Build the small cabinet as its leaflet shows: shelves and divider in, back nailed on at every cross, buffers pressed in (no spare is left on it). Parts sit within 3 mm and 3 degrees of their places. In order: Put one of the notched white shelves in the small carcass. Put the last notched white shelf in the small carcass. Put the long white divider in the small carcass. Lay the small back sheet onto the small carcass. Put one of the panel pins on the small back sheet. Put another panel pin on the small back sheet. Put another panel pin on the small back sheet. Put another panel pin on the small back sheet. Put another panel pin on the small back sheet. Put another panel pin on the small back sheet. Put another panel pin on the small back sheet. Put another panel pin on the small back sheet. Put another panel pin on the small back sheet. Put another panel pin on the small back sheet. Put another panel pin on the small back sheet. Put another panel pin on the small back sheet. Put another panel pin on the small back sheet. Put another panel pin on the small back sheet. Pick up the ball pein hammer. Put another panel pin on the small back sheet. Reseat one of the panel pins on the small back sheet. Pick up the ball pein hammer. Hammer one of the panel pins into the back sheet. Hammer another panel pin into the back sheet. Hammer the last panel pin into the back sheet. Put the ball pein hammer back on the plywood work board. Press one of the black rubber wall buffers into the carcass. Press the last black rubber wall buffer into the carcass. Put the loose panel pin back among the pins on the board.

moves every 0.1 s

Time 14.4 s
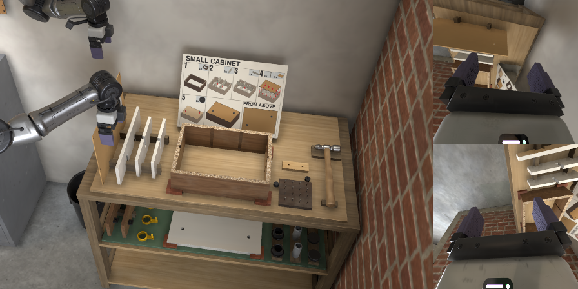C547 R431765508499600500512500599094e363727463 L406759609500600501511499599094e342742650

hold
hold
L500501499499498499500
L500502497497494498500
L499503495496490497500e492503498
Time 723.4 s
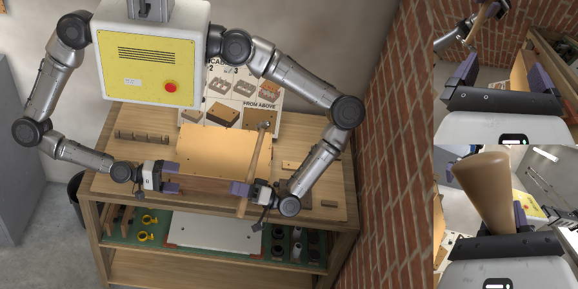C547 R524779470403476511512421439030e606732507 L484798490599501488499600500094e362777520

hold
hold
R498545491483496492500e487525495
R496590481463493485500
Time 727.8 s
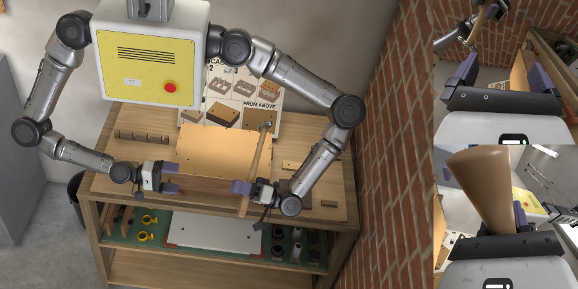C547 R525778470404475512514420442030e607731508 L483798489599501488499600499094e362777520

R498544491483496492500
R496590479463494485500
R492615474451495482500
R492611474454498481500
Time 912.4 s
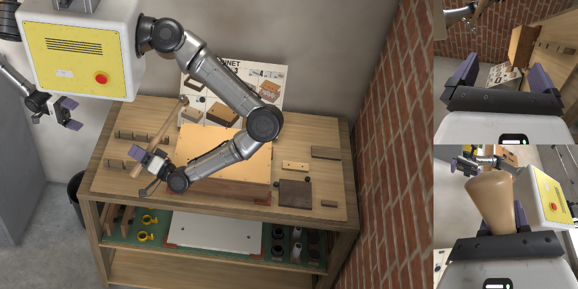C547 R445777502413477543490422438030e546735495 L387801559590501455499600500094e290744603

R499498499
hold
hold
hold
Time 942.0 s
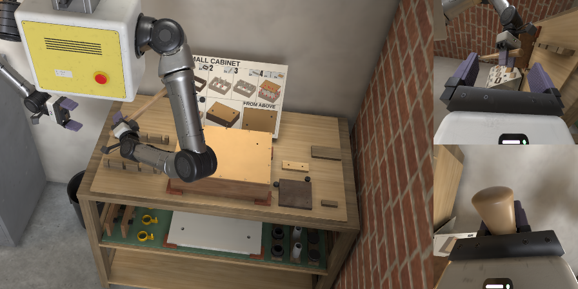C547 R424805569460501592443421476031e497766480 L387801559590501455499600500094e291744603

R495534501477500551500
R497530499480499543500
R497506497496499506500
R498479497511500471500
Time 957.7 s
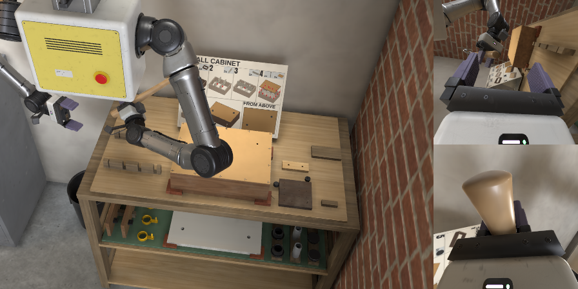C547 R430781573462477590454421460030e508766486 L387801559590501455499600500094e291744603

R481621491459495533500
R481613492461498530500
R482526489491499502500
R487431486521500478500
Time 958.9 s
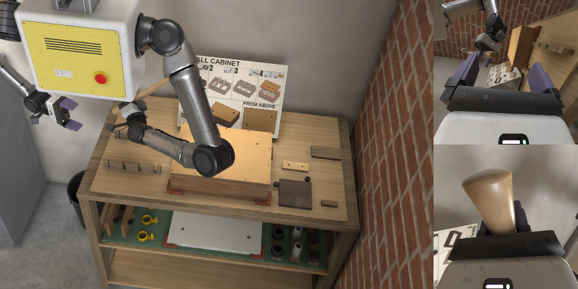C547 R432779574462476589453422459030e510764485 L387801559590501455499600500094e291744603

R486586494468494526500
R479618492458495535500
R477612492461498530500
R478526487491500502500
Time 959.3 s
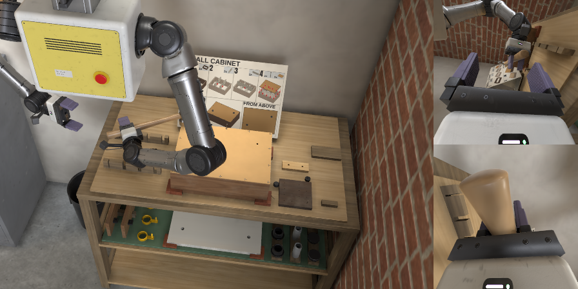C547 R426815571461499592494400496031e503775495 L387801559590501455499600500094e291744603

R484433483520500480500
R517381499536502469500
R549382522538505467500e544467485
R544423524526505478500
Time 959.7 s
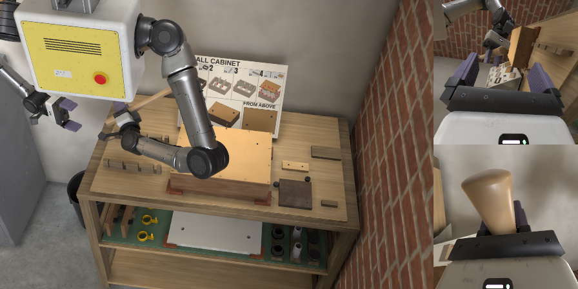C547 R429785571461482590460415466030e509765485 L387801559590501455499600500094e290744603

R518468510
hold
R499499500501500500500
hold
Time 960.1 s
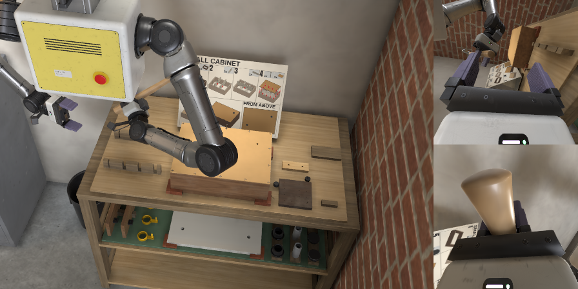C547 R433777574462475589455420459030e513763486 L387801559590501455499600500094e290744603

hold
R489546494484497511500
R478594490468494525500
R472626489457495536500
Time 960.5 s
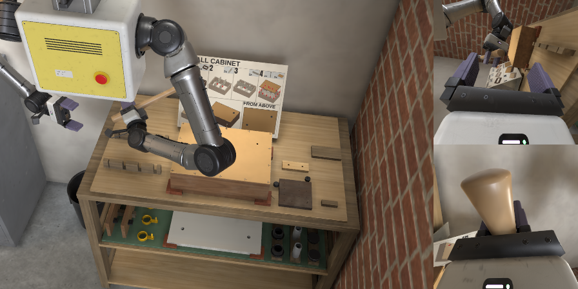C547 R430795572462487591475406476030e510768489 L387801559590501455499600500094e291744603

R473614492461498529500
R475527486491499502500
R482432481521500480500
R516381498537502469500
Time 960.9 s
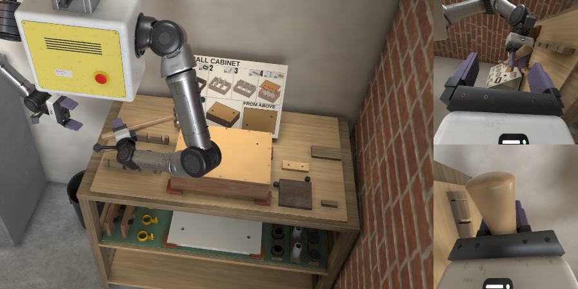C547 R420808567460497592484402490032e501772490 L387801559589501455499600500094e291744603

R549381522538506468500
R545424525525505479500
R520468510511502491500
hold
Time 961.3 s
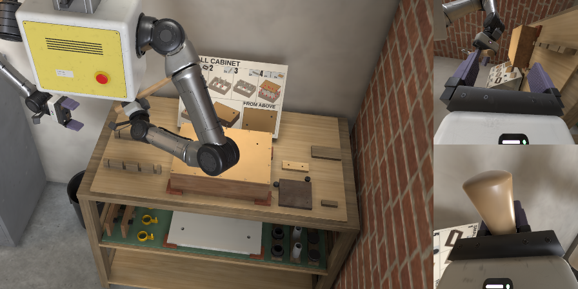C547 R434776573461477589455420460030e513762485 L388801559590501455499600500094e291744603

R499499500
R499507501498500500500
R490546498485497511500
R479591493470494525500
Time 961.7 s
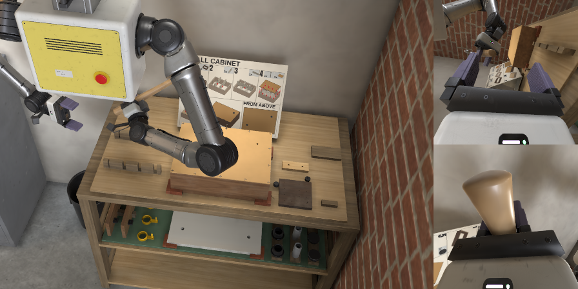C547 R432783573462480590463414465030e511764486 L388801559590501455499600500094e291744603

R472622492459495534500
R472615492461497529500
R475527485491499502500
R483432480521500480500
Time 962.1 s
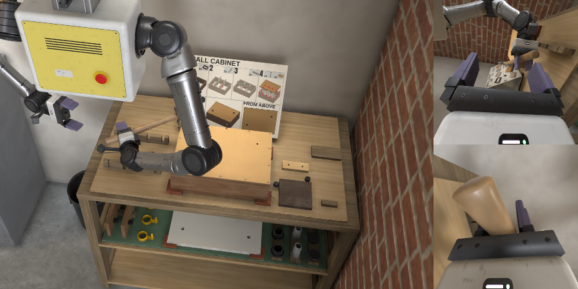C547 R421819570460503592494400501033e501775494 L387801560590501455499600500094e291744603

R519380497536503470500
R554381522538506469500
R549423525526504479500e542476500
R521468511
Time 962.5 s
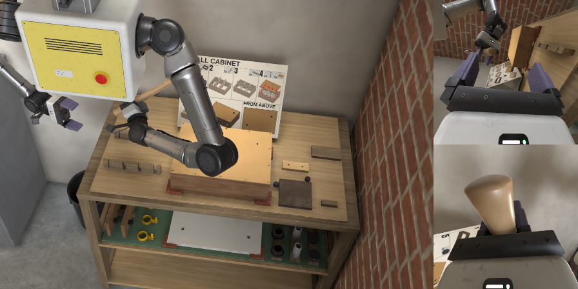C547 R434777573461478589458418461030e514762485 L388801559590501456499600500094e290744603

hold
hold
R489543497485497511500
R478590492468494525500
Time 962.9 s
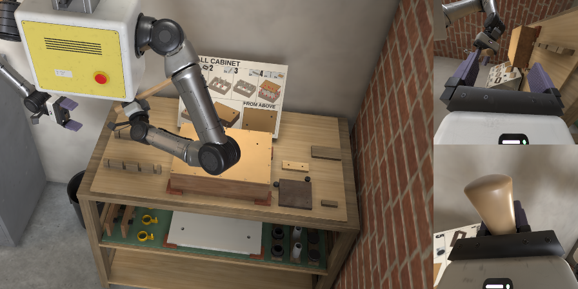C547 R433781572462479590464414465030e513764487 L388801559590501455499600500094e291744603

R470621489457495535500
R471609491461498529500
R477526487491499502500
R485442483518500479500
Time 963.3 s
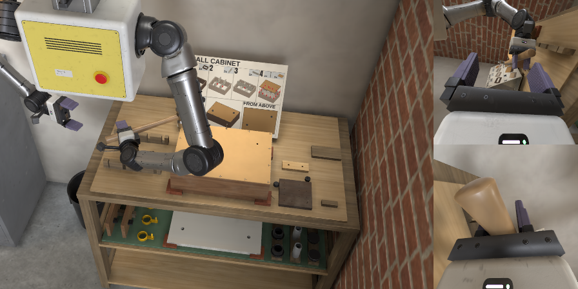C547 R422817569461503592497400502033e502774493 L387801560590501455499600500094e291744603

R514434501523506467500
R546472532515515462500
R564502551507520462500
R562506549504520464500
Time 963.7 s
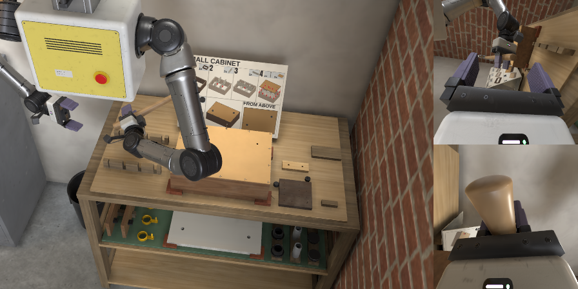C547 R435801577475499597449415486031e499766482 L387801559590501455499600500094e291744603

R541504529502513476500
R518501511501506489500
hold
hold
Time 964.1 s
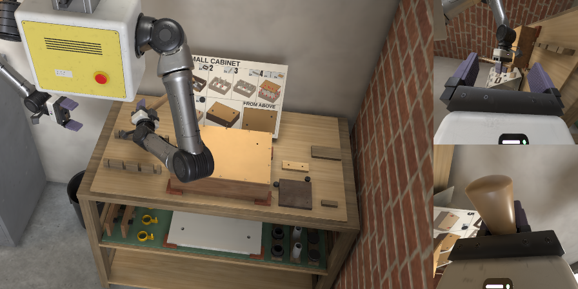C547 R445802584487501599432427491031e495766480 L387801559590501455499600500094e291744603

R499512499497500519500
R498525499494500541500
R497534499492500555500
R497529499493500547500
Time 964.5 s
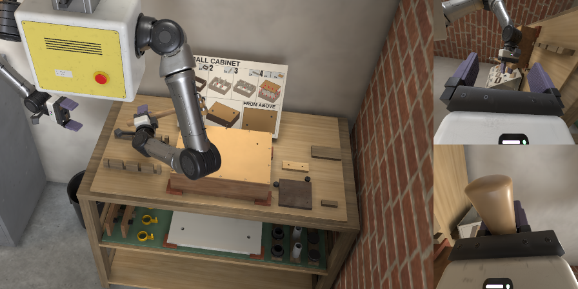C547 R445811584487500599478402497031e501771488 L387801559590501455499600500094e291744603

R495506498498500507500
R496479497503500469500
R503451501506499450500
R511436507507499448500
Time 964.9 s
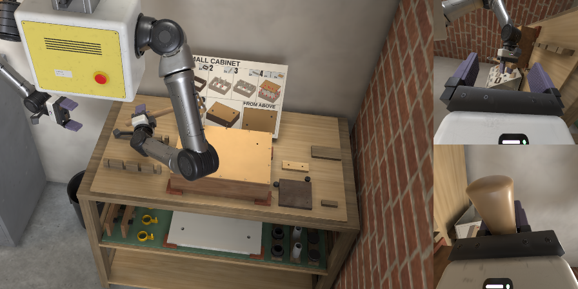C547 R443808583487501599464407496031e498768483 L387801559590501455499600500094e291744603

R511453506505500467500
R505480502503501486500
hold
hold
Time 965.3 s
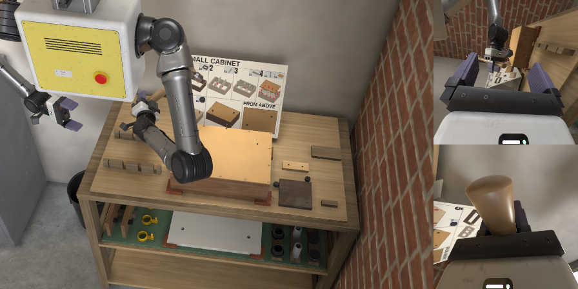C547 R446792585487500599432427491031e494763476 L387801559590501455499600500094e291744603

hold
hold
hold
R500500501
hold
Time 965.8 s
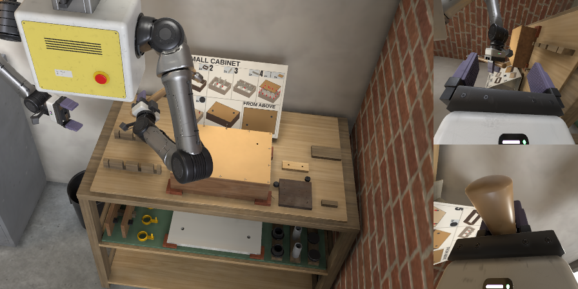C547 R446793585487500599432427491031e494763476 L387801559590501455499600500094e291744603

hold
hold
R497525498496500519500
R494551496493500541500
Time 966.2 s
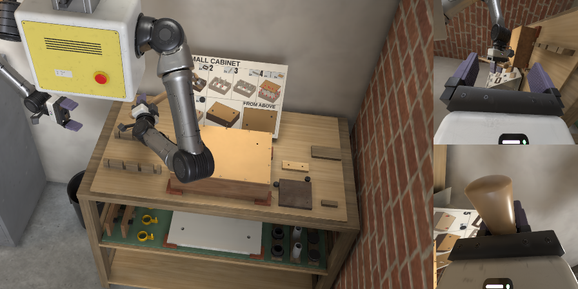C547 R445799585487501599448415494031e495764478 L387801559590501455499600500094e291744603

R492567495492500554500
R492561496493499548500
R491519495498499512500e490507504
R492469495503500473500
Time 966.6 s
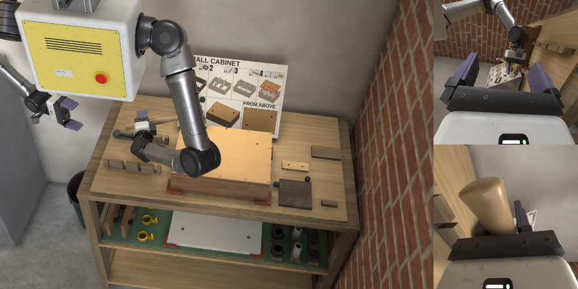C547 R443816584487499599490401498033e500773491 L387801559590501456499600500094e291744603

R504417497515503456500
R521383504529505455500e515471472
R524402507526504468500
R513451503514502485500
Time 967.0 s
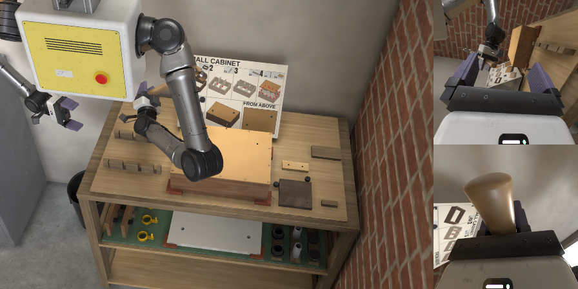C547 R448779584487479597439424476031e501763479 L388801559590501455499600500094e290744603

hold
R498498500
R500500501499500498500
R498532501491498510500
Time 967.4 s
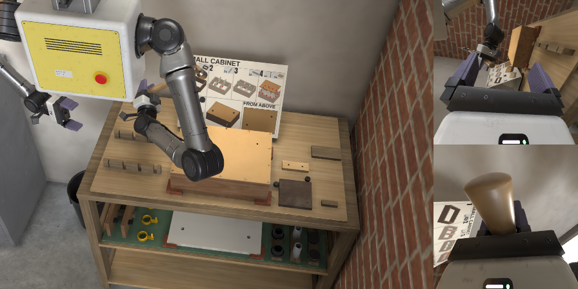C547 R448777584487476596439426473030e502763479 L387801559590501455499600500094e290744603

R492578500480495527500
R487615500471494542500
R486626500468497544500
R487557496484500517500
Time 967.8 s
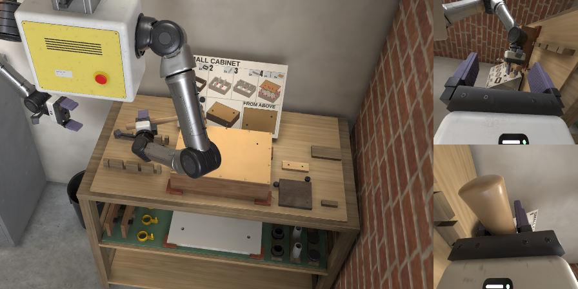C547 R444821584487504599492400503037e500773491 L387801559590501455499600500094e290744603

R487454492509500479500
R502389494525502459500
R525379505530505453500
R529414511522506465500
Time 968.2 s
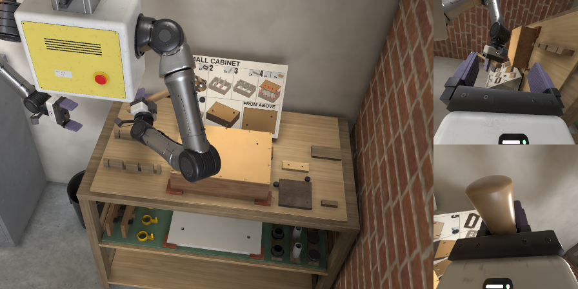C547 R447782584487480597443421476031e500765481 L387801559590501455499600500094e290744603

R515459506511503483500
hold
R499499499
R501501501
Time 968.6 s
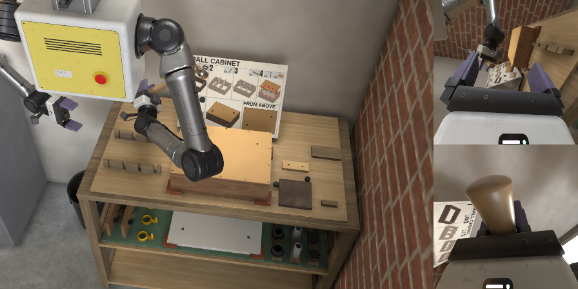C547 R448777585488476596439426473031e502763479 L387801559590501455499600500094e290744603

R497533500491497510500
R490579498480494527500
R485616497471495542500
R485627498468498544500
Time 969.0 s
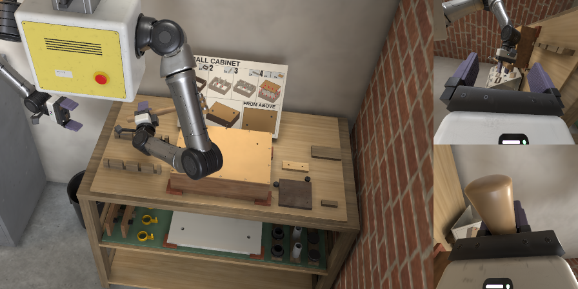C547 R445811584487497599482402495031e501770487 L387801559590501455499600500094e290744603

R485558495485500517500
R486457491509500479500
R504391493524502459500
R529379504529505453500
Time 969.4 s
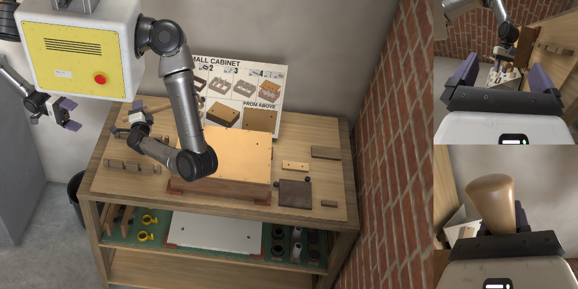C547 R443794582488488598457411484031e498769484 L387801558589501455499600499094e291744603

R533412510523505464500e522477485
R517459506512503483500
hold
hold
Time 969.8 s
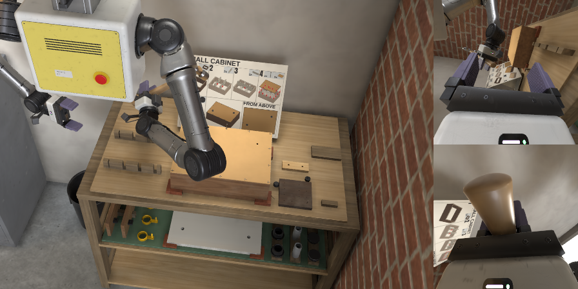C547 R450778584488476596438426473030e503763480 L387801559590501455499600500094e291744603

R494547498488496515500
R488594496476493533500
R483626496468495546500
R482612498470499539500
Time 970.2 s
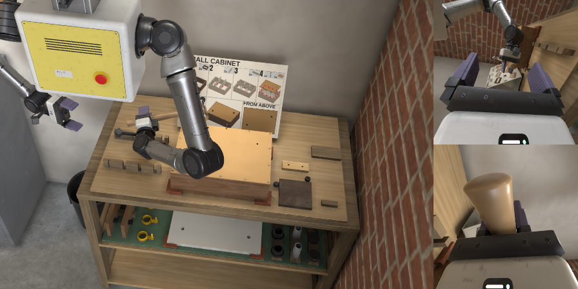C547 R445816583487499599486401498031e502771489 L387801559590501455499600500094e290744603

R482525495492500505500
R486431491514500474500
R512384496527503460500
R537385507528506457500
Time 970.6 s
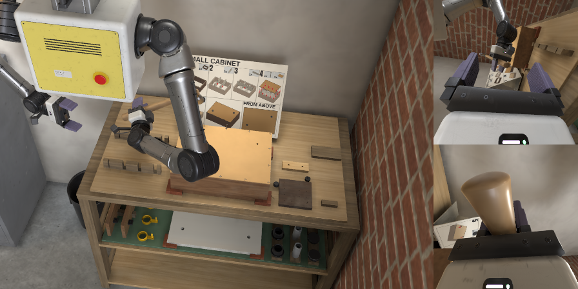C547 R444791582488485598453414481031e499768483 L387801558590501455499600499094e290744603

R534427510519505471500
R514470504508502487500
hold
hold
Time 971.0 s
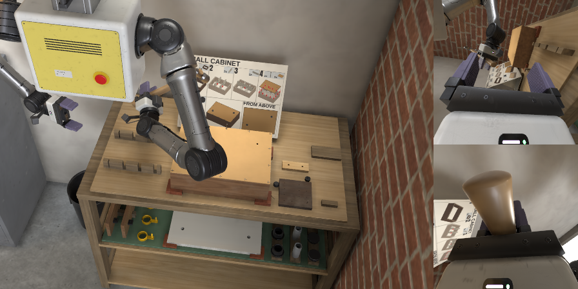C547 R450778583487476596439425473030e504762480 L387801559590501455499600500094e291744603

R494545502488497515500
R487593502476494533500
R482626500469495546500
R482615498471498539500
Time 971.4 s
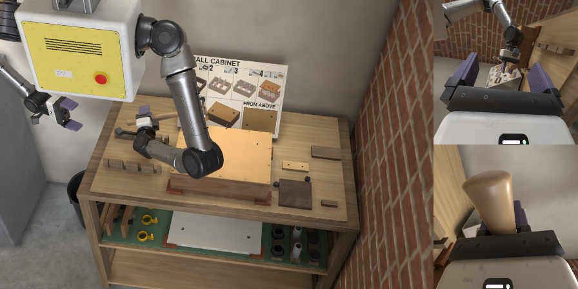C547 R445816584488499599487401497031e502771489 L387801559590501455499600500094e290744603

R482529494491500505500
R486432490514500474500
R512381496527502459500e516467465
R539384508528506456500
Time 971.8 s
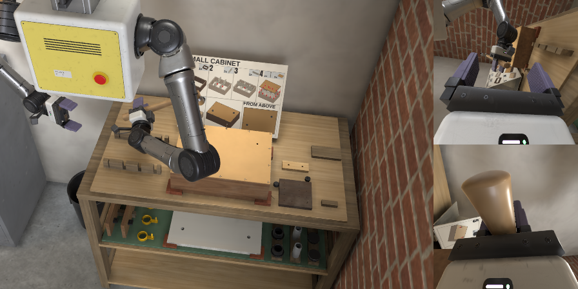C547 R445791582487485598453414481031e500768484 L387801558590501455499600499094e290744603

R535427511519505470500
R514470504
hold
hold
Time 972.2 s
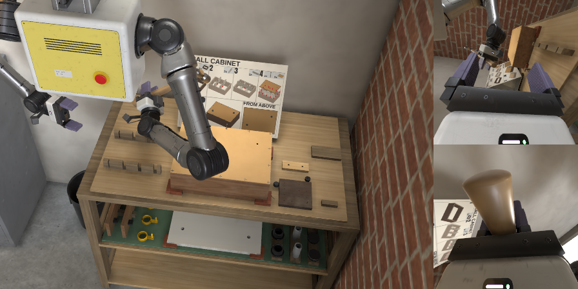C547 R451779584487476596439425473030e506763480 L387801559590501455499600500094e291744603

R493545502488497515500
R484593502476494533500
R478626499469495546500
R479613498471498539500
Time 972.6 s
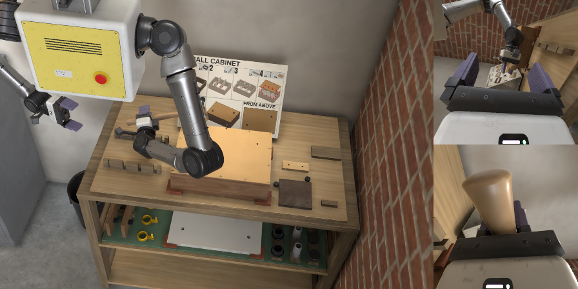C547 R445816584488499599487401497031e502772490 L387801559590501455499600500094e291744603

R481527493491500505500
R486433490513500474500
R512383496527503458500
R538385509528506456500
